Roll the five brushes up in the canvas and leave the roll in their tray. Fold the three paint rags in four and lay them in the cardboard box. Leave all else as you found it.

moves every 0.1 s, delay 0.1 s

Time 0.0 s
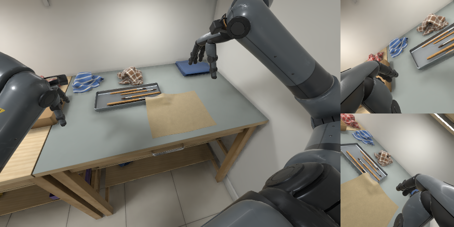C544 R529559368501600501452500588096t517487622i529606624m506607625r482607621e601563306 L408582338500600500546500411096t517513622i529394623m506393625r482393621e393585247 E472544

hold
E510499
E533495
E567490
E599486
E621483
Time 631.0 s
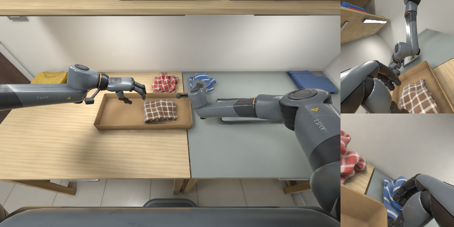C554 R538652397511593535523464590038t517520624i526575625m506574624r487540567e583571304 L461619357534594509409535477050t516487623i527420625m506420624r487460566e385544282 E500554

R503506505485500504500t501500500m500499500
R503506505485500504500m500499500
R503506504487500503500i500499500
R503505502492500502500e494494505
R502506500t500503500i500499501m500498501
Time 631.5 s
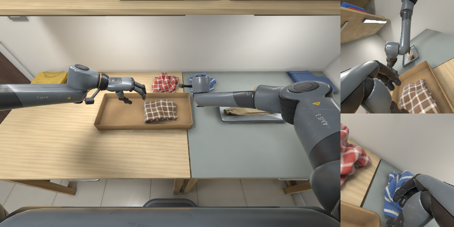C554 R539653399504599512524488596035t517520624i526572624m506573624r487540567e581567306 L461619357534594509409535477050t516487623i527420625m506420624r487460566e385544282 E500554

R502507500498500500500t500504499m500499499
Rt500512498i500496500m500495499r500500498
Rt499500500i500499500m500499500r500501500
Rt500499501i500498500m500499501
Rt500502500i500498500m500498500r500500501
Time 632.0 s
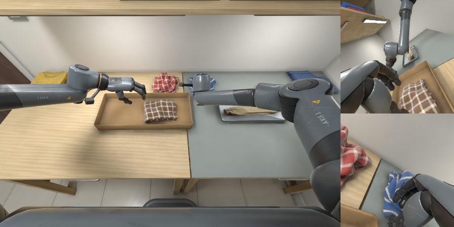C554 R539653399503599511524488596028t517526623i526570624m506570624r487541566e581566307 L461619357534594509409535477050t516487623i527420625m506420624r487460566e385544282 E500554

Rt501516496i499492499m500493498r500500498
Rt502524492i499488497m500489496r500500497
Rt502521493i499487497m500489496r500500497
Rr500500497
Rt501509497i499489497m500494498r500500497
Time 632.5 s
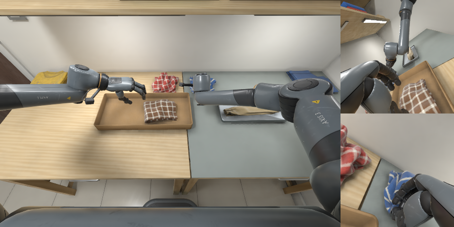C554 R539653399503599511524489596002t518544618i525565623m506561622r487541564e580566306 L461619357534594509409535477050t516487623i527420625m506420624r487460566e385544282 E500554

Ri499488497m500493498r500500497
Rt502512495i499486496m500491497r500500497
R500507498m500491497
Rt502515494i499485496m500490496r500501497
Rm500489496
Rt503518492i499483495m500488495
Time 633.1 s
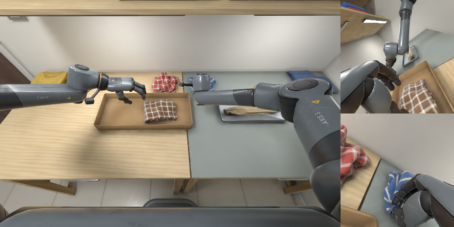C554 R539653399503599511524489596000t518545619i525563624m506560623r487541559e580566307 L461619357534594509409535477050t516487623i527420625m506420624r487460566e385544282 E500554

Rt503520490i498482494m500486494r500501499
Rt503522489i498481493m500485493
Rt504523488i498480493m500484493
Rm500484492
Rt504524487
Rt504525487i498480492m500483492
hold
Ri498480492
Rt504526486i498479492m500483491
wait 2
R501504497499500499500m500482491
R502499496501500499500t504527486
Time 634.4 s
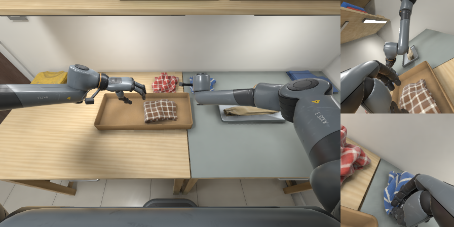C554 R539653399503599511524488596000t518544620i525560625m506559625r486543557e580566307 L461619357534594509409535477050t516487623i527420625m506420624r487460566e385544282 E500554

R502495496502500499500
R502491496502500499500i498479491m500482490
R502488497502500499500t504528485
R502488498503500499500m500481490
R500493498
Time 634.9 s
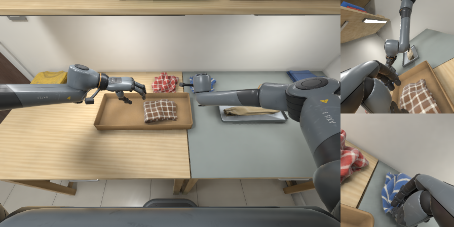C554 R540649397505599515524485596000t517544621i525559625m506559625r486543557e584564305 L461619357534594509409535477050t516487623i527420625m506420624r487460566e384544281 E500554

R500498499
Rm500480489
hold
hold
hold
R501490497502498500500 L498498500500498500500
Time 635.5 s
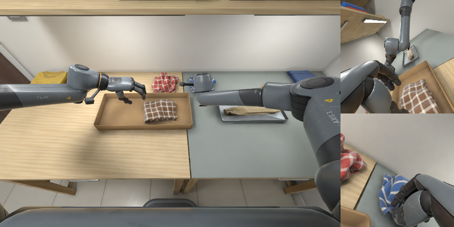C554 R540648397505599516524483596000t517544621i525559625m506559626r486543557e585563305 L461619357534594509409535477050t516487623i527420625m506420624r487460566e385544281 E500554

R503480494504496499500 L495496500500497500500
R504476492504496499500e517484494 L494495500500497499500
R503477491504496499500e515485495 L494495499500497499500
R502477492505496499500e515487493 L493496499500497499500
R503477493504496499500e516488491 L493496500501497499500
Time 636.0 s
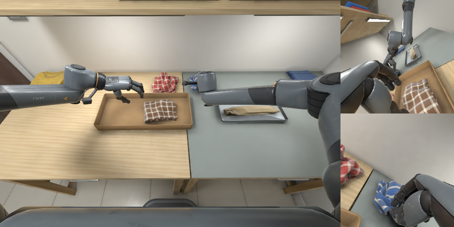C554 R541638395505597523518477596000t518544621i525559625m506559626r486543557e592558303 L458617357534593510411536473050t516487623i527420625m506420624r487460566e383543279 E500554

R504477493504496499500e515488491 L494496500501497499500
R504478492505496499500e514489492 L494496498500497499500
R503477491506495500500 L494494499500497498500
R503478488507494500500 L493494500501496498500
R502478487508494500500 L493494500501495499500
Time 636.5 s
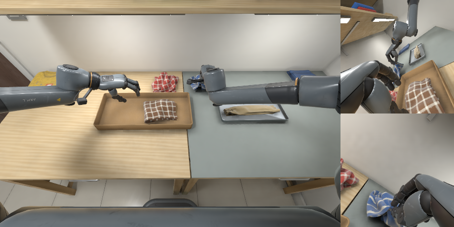C554 R543625391505595532510468594000t518544621i525559625m506560626r486543557e600551297 L455614356536593513413538468050t516487623i527420625m506420624r487460566e381542275 E500554

R501479487508494500500 L493494498501495499500
R501478488507494500500 L493494499500496499500
R502478489507494500500e513489486 L493495499500496499500
R503478490508494500500 L494495500501495499500
R504478489508494500500 L494494499501495498500
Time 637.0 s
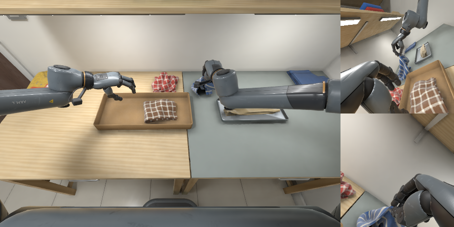C554 R544613385501589546500454589000t518544621i525560625m506560626r486543557e608547290 L451611356536592517417540461050t516487623i527420625m506420624r487460566e378540270 E500554

R504479489508494500500 L493494499501495499500
R504477490508494500500 L493494499501496499500
R503479490508494500500 L493495500501496499500
R502481489507494501500 L494495500501496498500
R501482489507494502500 L494494500501496498500
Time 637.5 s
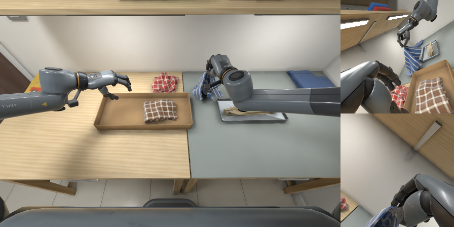C554 R545601380495581558490441581000t518545621i525560625m506560626r486543557e615544280 L447609356537590522422543455050t516487623i527420625m506420624r487460566e377539265 E500554

R502481489508494502500 L494494499501496498500
R502482488508494502500i498479491 L495494499501496499500
R503482488508494502500e507492484 L494495500501496499500
R503481489508494502500 L495495500501496498500
R502481489507494502500 L494494500501496498500
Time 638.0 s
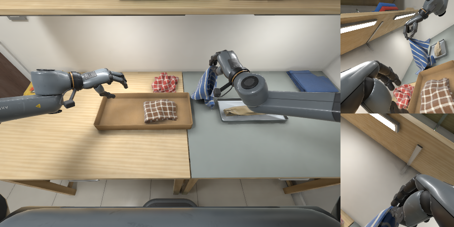C554 R546591374486572568484430570000t518545621i525560625m506560626r486543557e620541271 L444606356538589526426546450050t516487623i527420625m506420624r487460566e375538261 E500554

R502482488507494502500 L494494499501496498500
R502482487508494502500 L494494498501496499500
R503482488508494502500 L494494499501496499500
R503483490507495502500 L495495500501497498500
R502489494504496501500 L497497501501498499500
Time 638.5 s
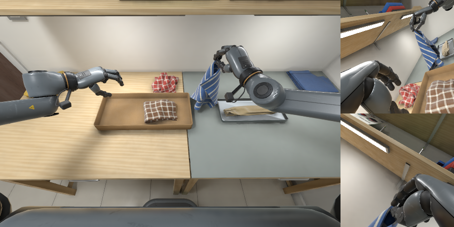C554 R546581369476561576480421557000t518545621i525560625m506560626r486543557e623538263 L441603355538587530432549446050t516487623i527420625m506420624r487460566e374537256 E500554

L498499500
hold
hold
L501500500
hold
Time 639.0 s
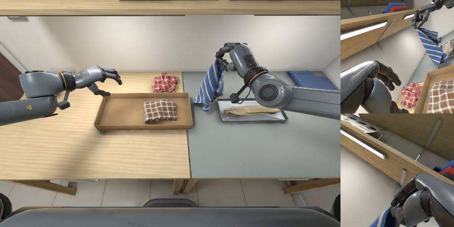C554 R547578367473558577478418554000t518545621i525560625m506560626r486543557e624536260 L440602355539587532433550445050t516487623i527420625m506420624r487460566e374537255 E500554

hold
hold
L501500500
hold
hold
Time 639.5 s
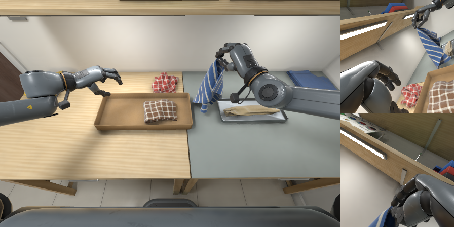C554 R547578367473558577478418554000t518545621i525560625m506560626r486543557e624537260 L440602356539587532433550445050t516487623i527420625m506420624r487460566e374537255 E500554

hold
hold
hold
hold
hold
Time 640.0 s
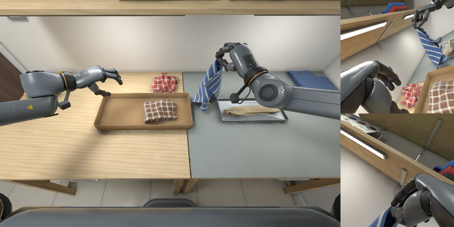C554 R547578367473558577478418554000t518545621i525560625m506560626r486543557e624537260 L440602356539587532433550445050t516487623i527420625m506420624r487460566e374537255 E500554

hold
hold
hold
hold
hold
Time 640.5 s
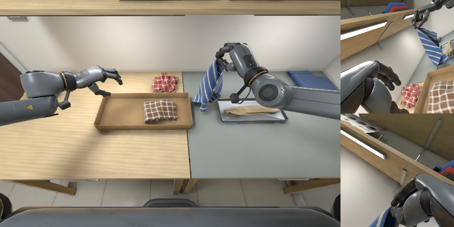C554 R547578367473558577478418554000t518545621i525560625m506560626r486543557e624537260 L440602356539587532433550445050t516487623i527420625m506420624r487460566e374537255 E500554

hold
hold
hold
hold
hold
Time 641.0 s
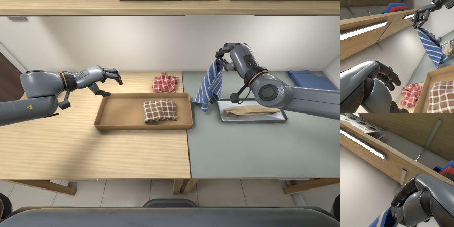C554 R547578367473558577478418554000t518545621i525560625m506560626r486543557e624537260 L440602356539587532433550445050t516487623i527420625m506420624r487460566e374537255 E500554

hold
hold
hold
hold
hold
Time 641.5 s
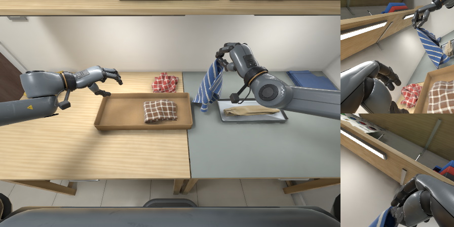C554 R547578367473558577478418554000t518545621i525560625m506560626r486543557e624537260 L440602356539587532433550445050t516487623i527420625m506420624r487460566e374537255 E500554

hold
hold
hold
hold
hold
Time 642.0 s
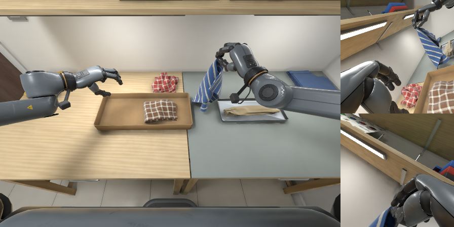C554 R547578367473558577478418554000t518545621i525560625m506560626r486543557e624537260 L440602356539587532433550445050t516487623i527420625m506420624r487460566e374537255 E500554

hold
hold
hold
hold
hold
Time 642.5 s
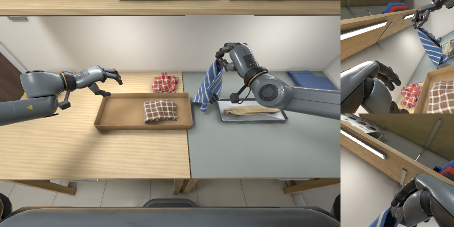C554 R547578367473558577478418554000t518545621i525560625m506560626r486543557e624537260 L440602356539587532433550445050t516487623i527420625m506420624r487460566e374537255 E500554

hold
B494500500
B482500500
B466500500
B453500500
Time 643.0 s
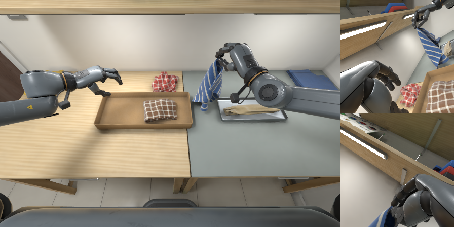C555 R547579367473558577478419554000t518545621i525560625m506560626r486543557e624536258 L440603355539587531433550444050t516487623i527420625m506420624r487460566e374537253 E500554

B446500500
B446500499
B451500499
B461500499
L500502503 B476500500
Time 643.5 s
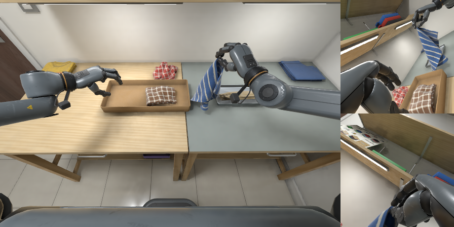C554 R547577367473558577478418553000t518545621i525560625m506560626r486543557e624537261 L440602356539586532433550445050t516487623i527420625m506420624r487460566e374537256 E500554

hold
hold
hold
hold
hold
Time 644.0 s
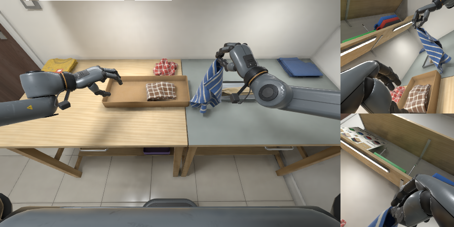C555 R547578367473558577478419554000t518545621i525560625m506560626r486543557e624536259 L440602355539587532433550445050t516487623i527420625m506420624r487460566e374537254 E500554

hold
hold
hold
hold
hold
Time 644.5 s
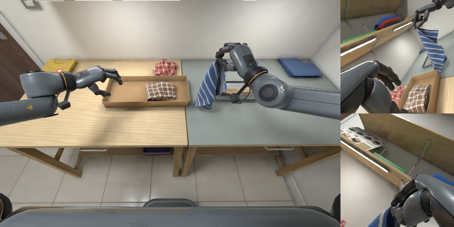C554 R547578367473558577478418554000t518545621i525560625m506560626r486543557e624536260 L440602355539587532433550445050t516487623i527420625m506420624r487460566e374537255 E500554

R496493497501500500500
R493487497502500501500
R491484498503500501500
R491484498503501501500
R492484497503501501500
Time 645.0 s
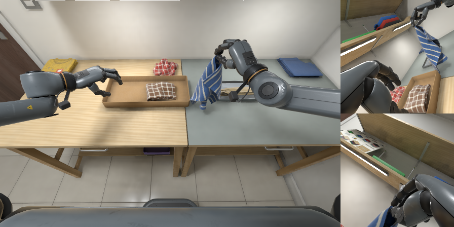C554 R544574367472556578479417552000t518545621i525560625m506560626r486543557e624536260 L440602356539587532433550445050t516487623i527420625m506420624r487460566e374537255 E500554

R492485496
R489490497502501500500
R485495498502502500500
R483498498501502501500
R483498497501502501500
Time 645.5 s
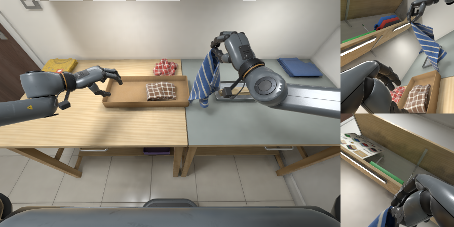C554 R539567365474552581481415549000t518545621i525560625m506560626r486543557e623537263 L440602356539587532433550445050t516487623i527420625m506420624r487460566e374537255 E500554

R483498497501503500500
R483498497501503500500
R484498497501502500500e493505516
R484498497501502500500e493503516
R483497497501502500500
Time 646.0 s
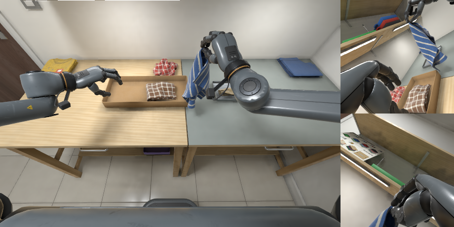C554 R530566364477551583484414548000t518545621i525560625m506560626r486543557e620540271 L440602356539587532433550445050t516487623i527420625m506420624r487460566e374537255 E500554

R484498497501502500500
R490498498
R497499499
hold
hold
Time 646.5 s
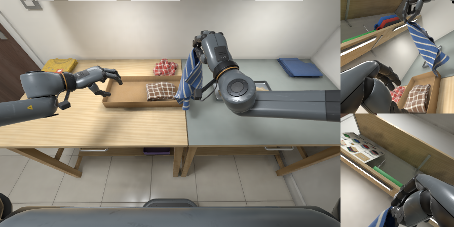C554 R524565363479550584485414548000t518545621i525560625m506560626r486543557e618543277 L440602355539587532433550445050t516487623i527420625m506420624r487460566e374537255 E500554

hold
hold
R500500501
hold
hold
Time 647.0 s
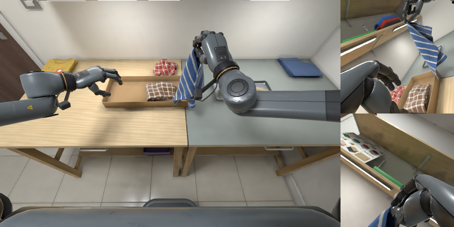C554 R524566363479550584485414548000t518545621i525560625m506560626r486543557e618543277 L440602355539587532433550445050t516487623i527420625m506420624r487460566e374537255 E500554

hold
hold
hold
hold
hold
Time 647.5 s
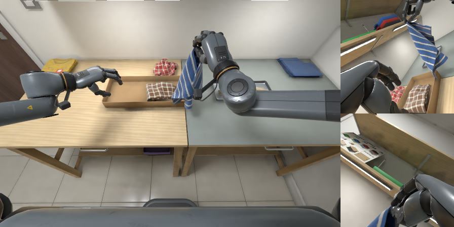C554 R524566363479550584485414548000t518545621i525560625m506560626r486543557e618543277 L440602355539587532433550445050t516487623i527420625m506420624r487460566e374537255 E500554

hold
hold
hold
hold
hold
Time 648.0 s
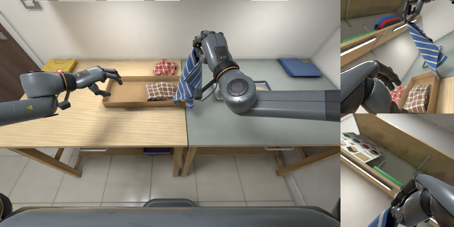C554 R524566363479550584485414548000t518545621i525560625m506560626r486543557e618543277 L440602355539587532433550445050t516487623i527420625m506420624r487460566e374537255 E500554

hold
hold
hold
hold
hold
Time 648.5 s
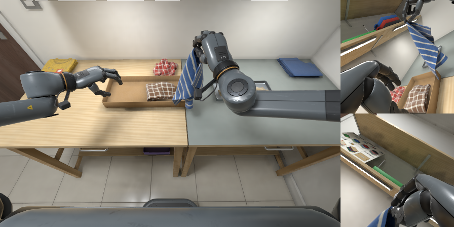C554 R524566363479550584485414548000t518545621i525560625m506560626r486543557e618543277 L440602355539587532433550445050t516487623i527420625m506420624r487460566e374537255 E500554

hold
hold
hold
hold
hold
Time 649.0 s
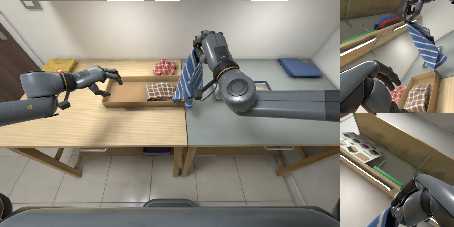C554 R524566363479550584485414548000t518545621i525560625m506560626r486543557e618543277 L440602355539587532433550445050t516487623i527420625m506420624r487460566e374537255 E500554

hold
hold
hold
hold
hold
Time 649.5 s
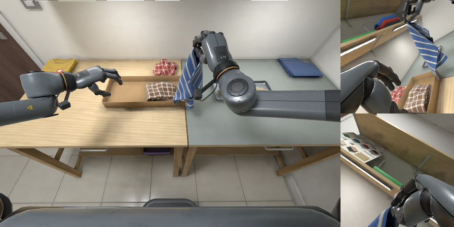C554 R524566363479550584485414548000t518545621i525560625m506560626r486543557e618543277 L440602355539587532433550445050t516487623i527420625m506420624r487460566e374537255 E500554

hold
hold
hold
hold
hold
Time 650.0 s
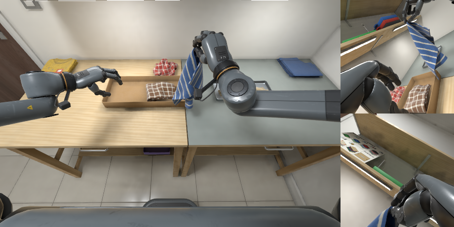C554 R524566363479550584485414548000t518545621i525560625m506560626r486543557e618543277 L440602355539587532433550445050t516487623i527420625m506420624r487460566e374537255 E500554

hold
hold
hold
L508498498496498495500t501499500m500501500
L516496496493495490500m500500501
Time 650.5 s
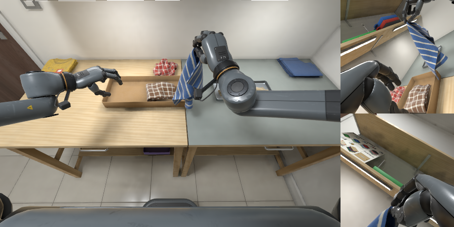C554 R524566363479550584485414548000t518545621i525560625m506560626r486543557e618543277 L440602355539587532433550445050t516487623i527420625m506420624r487460566e374537255 E500554

L520496496492494488500t501495500i500502500m500502500
L520496496492494488500t500499500i500501500m500501500
L520495497492494488500t500496500i500502500m500503499
L520495497491494488500t500501500i500500501m500501500
L519495496491494488500i500501500m500501500
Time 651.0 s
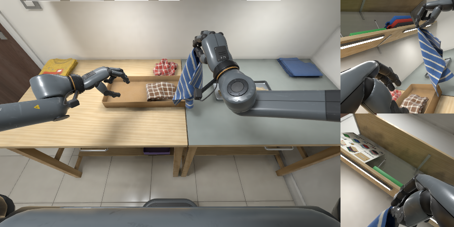C554 R524566363479550584485414548000t518545621i525560625m506560626r486543557e618543277 L450600353553581524450553431046t517484624i526421625m506421625r487460566e374540256 E500554

L519495496492494488500t500501500
L519496496493495489500m500501500
L519497496493496490500t500499500i500501500
L517496497493495490500t500498500m500501500
L515495497492494489500t500493499i500504499m500503499r500500499
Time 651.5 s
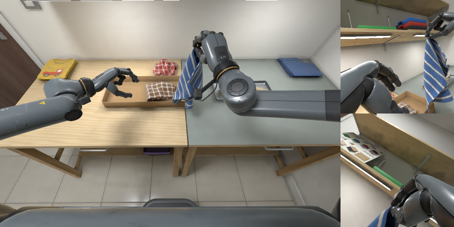C554 R524566363479550584485414548000t518545621i525560625m506560626r486543557e618543277 L462598351568571518468550420045t517484624i526423625m506423625r487460566e373554253 E500554

L515494497492493488500t500498500i500501500m500501500r500500501
L519494497492493488500t500494500i500503500m500503500r500500499
L519495497492493488500t500502501i500500501m500500501r500500501
L520495496492494488500t500502500
L520496495491494488500t500502500m500499500
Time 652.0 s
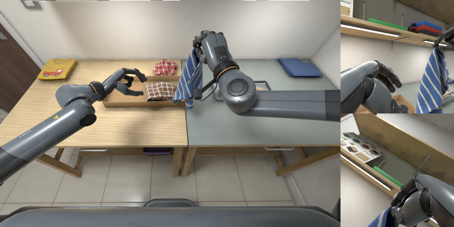C554 R524566363479550584485414548000t518545621i525560625m506560626r486543557e618543277 L471595349580558517489542410037t517479624i526426625m506426625r487460566e382586246 E500554

L519496495492494488500m500501500
L519496495492494488500i500501500
L520496495492494488500
L521495496492494488500t500499500i500501500m500501500
L521496496491494488500
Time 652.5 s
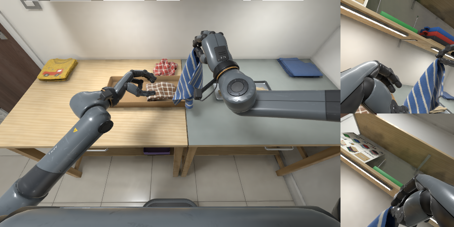C554 R524566363479550584485414548000t518545621i525560625m506560626r486543557e618543277 L482593346589542518507527404039t517481624i526426625m506426625r487460567e399607241 E500554

L522497496491495487500t500499500i500501500m500501500
L522497496492494487500
L521497495492494488500t500498500i500503500m500501500
L520496495492494488500t500494499i500504499m500503499r500500498
L516497496493496491500t500499500i500501500m500501500r500500499
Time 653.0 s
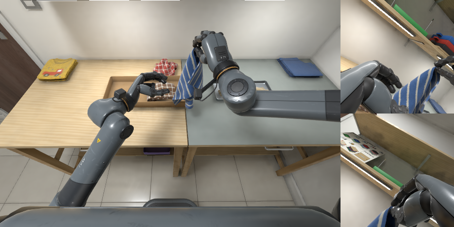C554 R524566363479550584485414548000t518545621i525560625m506560626r486543557e618543277 L494590344594524523522508403036t517480624i526427625m506427625r487460567e421619236 E500554

L508499498497498496500i500499500
Lr500500501
hold
hold
hold
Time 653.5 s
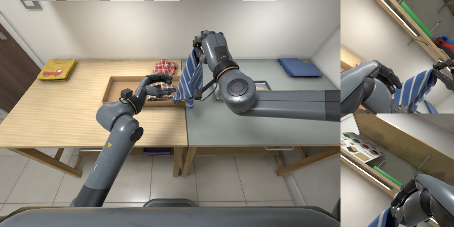C554 R524566363479550584485414548000t518545621i525560625m506560626r486543557e618543277 L498589343595517526526501403034t517478624i526428625m506428625r487460567e431621233 E500554

hold
hold
hold
hold
hold
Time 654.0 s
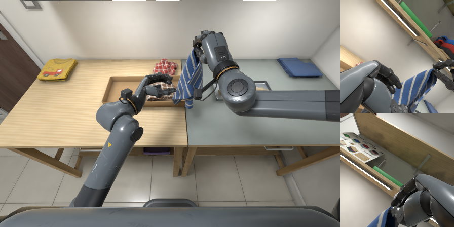C554 R524566363479550584485414548000t518545621i525560625m506560626r486543557e618543277 L498589343595517526526501403034t517478624i526428625m506428625r487460567e430621233 E500554

hold
hold
hold
hold
hold
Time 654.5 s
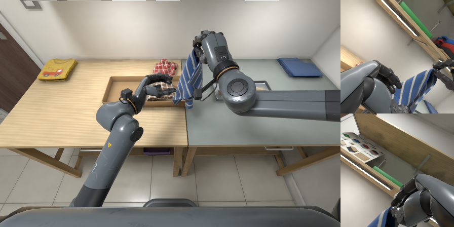C554 R524566363479550584485414548000t518545621i525560625m506560626r486543557e618543277 L498589343595517526526501403034t517478624i526428625m506428625r487460567e430621233 E500554

hold
hold
hold
hold
hold
